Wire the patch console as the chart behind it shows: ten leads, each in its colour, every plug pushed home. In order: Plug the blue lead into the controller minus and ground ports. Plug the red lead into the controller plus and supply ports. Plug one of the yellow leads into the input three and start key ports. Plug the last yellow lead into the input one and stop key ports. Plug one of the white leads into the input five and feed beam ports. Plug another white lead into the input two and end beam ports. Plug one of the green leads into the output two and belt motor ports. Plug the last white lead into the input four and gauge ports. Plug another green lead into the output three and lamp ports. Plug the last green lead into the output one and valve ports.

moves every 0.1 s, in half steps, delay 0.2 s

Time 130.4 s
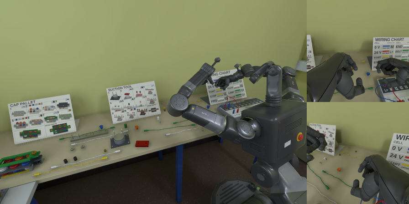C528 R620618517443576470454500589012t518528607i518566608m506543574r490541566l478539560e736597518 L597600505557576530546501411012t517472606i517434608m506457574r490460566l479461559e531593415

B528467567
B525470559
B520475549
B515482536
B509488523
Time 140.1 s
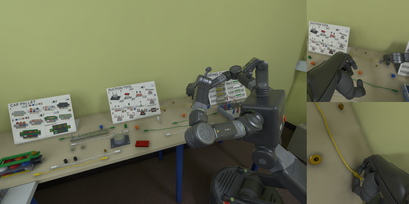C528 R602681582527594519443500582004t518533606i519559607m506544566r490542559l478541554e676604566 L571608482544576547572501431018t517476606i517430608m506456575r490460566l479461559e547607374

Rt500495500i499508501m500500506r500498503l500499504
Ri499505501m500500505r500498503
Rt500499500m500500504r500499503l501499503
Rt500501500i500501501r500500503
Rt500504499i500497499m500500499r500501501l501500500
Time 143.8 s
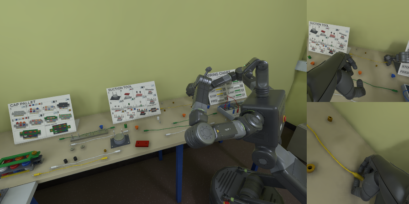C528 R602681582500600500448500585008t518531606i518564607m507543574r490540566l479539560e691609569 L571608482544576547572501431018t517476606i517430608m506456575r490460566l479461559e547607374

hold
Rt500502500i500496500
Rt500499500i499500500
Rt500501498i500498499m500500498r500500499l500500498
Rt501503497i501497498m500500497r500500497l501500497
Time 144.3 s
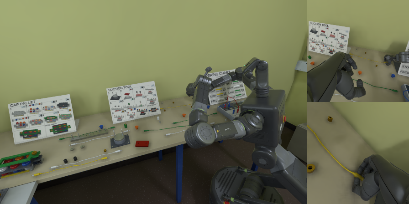C528 R602681581500600499448500585002t518534607i519558607m507543574r490540566l479539560e691609569 L571608482544576547572501431018t517476606i517430608m506456575r490460566l479461559e547607374

Rt501503498m500500497
Rt500504499i500496499m500500497r500500497l501501497
Ri500496499m500500497r500500497
Rm500500497l501500498
Rm500500497r500500497l500500498
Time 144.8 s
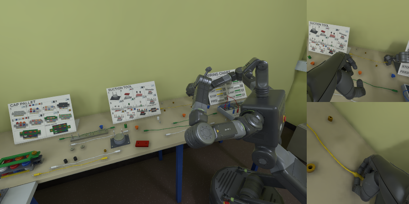C528 R602681581500600499448501585001t518535605i519557606m507544571r490540563l479539557e691609569 L571608482544576547572501431018t517476606i517430608m506456575r490460566l479461559e547607374

Rm500500497l500500498
hold
Ri501496499m500500497r500501497l500501498
hold
hold
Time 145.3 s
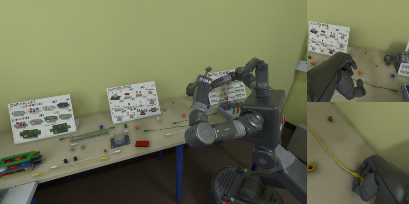C528 R602681581500600499448501585001t517535606i519557607m507544566r490540559l479540553e691609569 L571608482544576547572501431018t517476606i517430608m506456575r490460566l479461559e547607374

R502494498t501504499m500501498r500501499l500501499 L502502508
R502486498 L500504516
R502478500 L500506526
R502470500t500505498i500495498r499501499 L500508530
R502456500500500502500 L500510532e492490522
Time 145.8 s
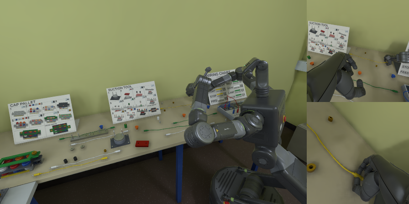C528 R602680581500600499448501585001t518535606i519557608m507544563r490541557l478541551e691608569 L571608484544576547572500431018t517476606i517430608m506456575r490460566l479461559e546607375

R502438500498500506500 L498510532
R502418500494500510500 L498510530
R502398500492500512500 L500514530
R504390500492500514500e534470492 L500516528
R504390500490500514500e528468490 L498518526
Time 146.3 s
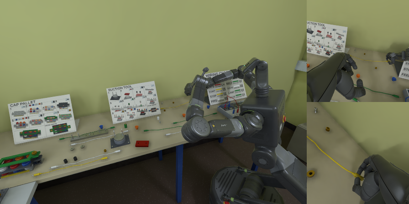C528 R602667581496600497448500585001t517535606i518557608m507545562r490542556l478542551e695604568 L570611492544576547572500431018t517476606i517430608m506456575r490460566l479461559e544605382

R504390500490500514500 L498518526
R502392500490500512500 L498522526
R502392500492500514500 L498520526
R502390498492500514500 L500520526
R504390498490500514500e508472488 L500518526
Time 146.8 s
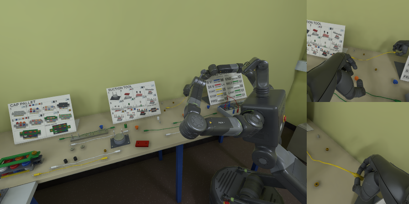C528 R602639581484598489448501585001t517535606i518557608m507545562r490542556l478542551e703597566 L570617500544576547572500431018t517476606i517430608m506456575r490460566l479461559e542605388

R504392498490500514500 L500518526
R502390494492498514500 L498520526
R500392486490496514500 L498520526500500500500
R498394476490494514500 L498520526
R498398466490494514500e490472486 L500520524
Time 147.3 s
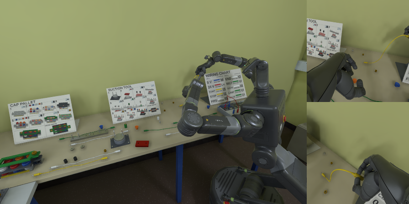C528 R602610580471594482447500585001t517535606i518557608m507545562r490542556l478542551e705590563 L569622507544576547572500431018t517476606i517430608m506456575r490460566l479461559e541605394

R496404452490490516500e490472486 L500520524
R496408442488488516500e490472486 L498520524
R492416434488486514500e486474486 L498520526
R490420430488484514500e484476486 L498518526
R489426426490484514500 L500518522
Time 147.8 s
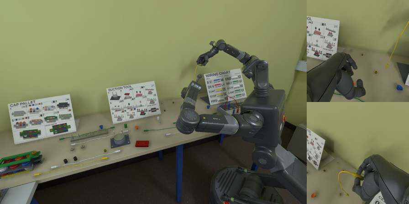C528 R600585570461587470441501581001t517535606i518557608m507545562r490542556l478542551e702583560 L569628514545576547572500431018t517476606i517430608m506456575r490460566l479461559e540607401

R489428424490484514500 L500512518
R492440434490486512500 L510508518500500502500
R496450448492488510500 L522508524498500504500
R500472474 L532512532494500504500
R502488490498498502500t501504499i501495497r500501500 L540514542494500506500e506484564
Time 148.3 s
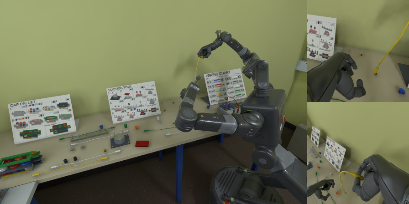C528 R597565551456579457430500572001t517535606i518557608m507545562r490542556l478542551e698577556 L569633520544577547572501431018t517476606i517430608m506456575r490460566l479461559e539608407

L544514546494500506500e510478568
L542512544494500506500e512484568
L536510536494498506500e512492562
R500498498 L528508526e510496546
L516504514498500502500
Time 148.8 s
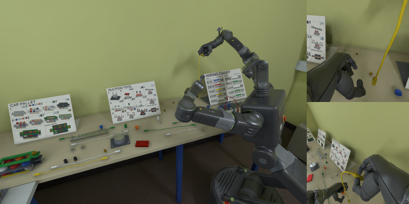C528 R596562548455577454428500570001t517534607i519557608m507545562r490543556l478542551e697576555 L578637531541581542572500431018t517476606i517430608m506456575r490460566l479461559e541604422

hold
hold
hold
hold
hold
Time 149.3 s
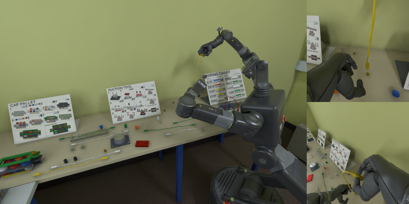C528 R596562548455577454428500570001t517534607i519556607m507545562r490543556l478542551e697576555 L582638534539583540572500431018t517476606i517430608m506456575r490460566l479461559e543603428

hold
R500498496 L498498496
hold
hold
hold
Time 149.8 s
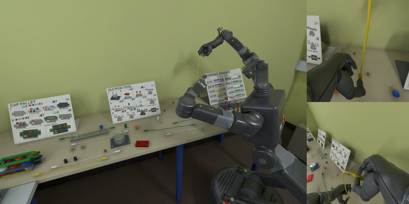C528 R596562548455577454428500570001t517534607i519556607m507545562r490543556l478542551e697576555 L582638534539583540572500431018t517476606i517430608m506456575r490460566l479461559e543603428

hold
hold
hold
hold
hold
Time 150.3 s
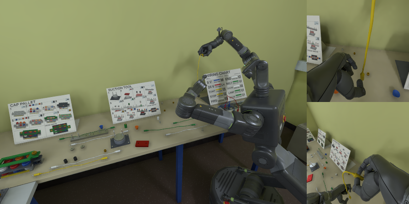C528 R596562548455577454428500570001t517534607i519556607m507545562r490543556l478542551e696576555 L582638534539583540572500431018t517476606i517430608m506456575r490460566l479461559e542603428

hold
hold
hold
hold
hold
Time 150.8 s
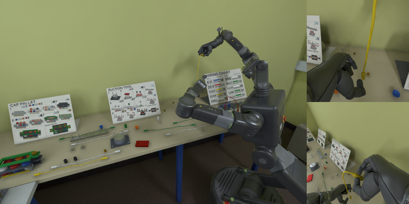C528 R596562548455577454428500570001t517534607i519556607m507545562r490543556l478542551e696576555 L582638534539583540572500431018t517476606i517430608m506456575r490460566l479461559e542603428

hold
hold
hold
hold
hold
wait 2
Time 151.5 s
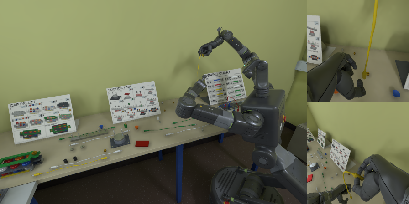C528 R596562548455577454428500570001t517534607i519556607m507545562r490543556l478542551e696576555 L582638534539583540572500431018t517476606i517430608m506456575r490460566l479461559e542603428

hold
hold
hold
hold
hold
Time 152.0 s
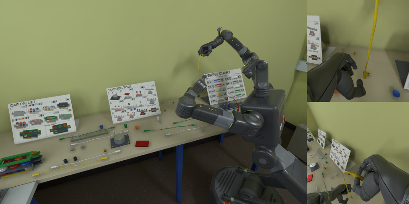C528 R596562548455577454428500570001t517534607i519556607m507545562r490543556l478542551e696576555 L582638534539583540572500431018t517476606i517430608m506456575r490460566l479461559e542603428

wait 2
L506498500502500498500
L512500500
L516502502502500496500
L516500506
L514498508
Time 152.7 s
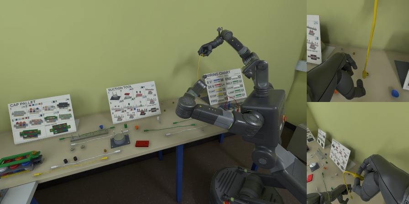C528 R596562548455577454428500570001t517534607i519556607m507545562r490543556l478542551e696576555 L583638534540582541572500431018t517476606i517430608m506456575r490460566l479461559e542604428

L512498510
L508498506
hold
hold
hold
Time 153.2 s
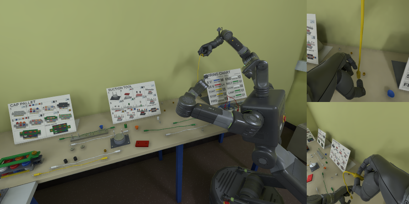C528 R596562548455577454428500570001t517534607i519556607m507545562r490543556l478542551e696576555 L586639537541581541572499431018t517476606i517430608m506456575r490460566l479461559e543604432

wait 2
L502498500t500497500i500503500
L504498500t500495500i500505500
L504498500
Li500505500
Lt500498500i500505500
Li501505500
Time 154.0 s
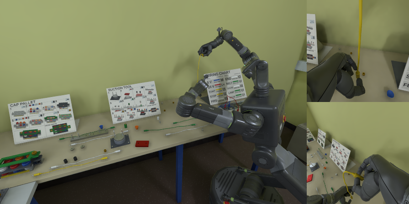C528 R596562548455577454428500570001t517534607i519556607m507545562r490543556l478542551e696576555 L587639537541581541572499431012t517473606i517434608m506457575r490460566l479461559e544604432

Rt502505498i501496498 Lt501498500i501505500
Lt501497500i501505500
Lt500496500i500505500
Lt500496500i500505500
Lt500496500i501505500
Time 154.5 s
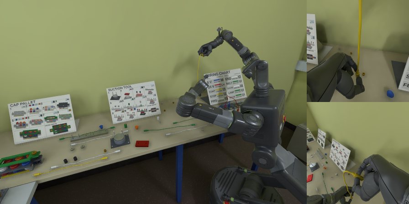C528 R596562548455577454428500570001t518535607i519557608m507545562r490543556l478542551e696576555 L587639537541581541572499431006t518469607i519440608m506457574r490460566l479461559e544604432

Lt500500499i500502499
Lt501498497i501504496m500500498r500500498l500500498
Lt501495496i501506495m500500497r500500497
Lt501494497l501500497
Lt500494498i501507497m500500497r500500497
